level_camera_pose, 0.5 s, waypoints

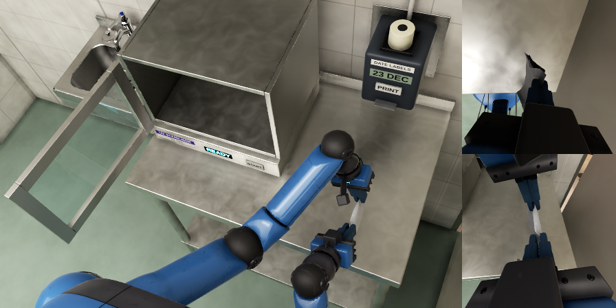R 97 1160 458, 48 53 69, 88 -29 -39, 7. L 138 1165 554, 26 96 -12, 87 -29 -39, 4. Camera 1325, -15 84 52, 99 17 0
R524790365548553569588471461007 L535791388526596488587471461004

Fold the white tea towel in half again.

R545785355555551566583460462004 L555787379537591484583459462006
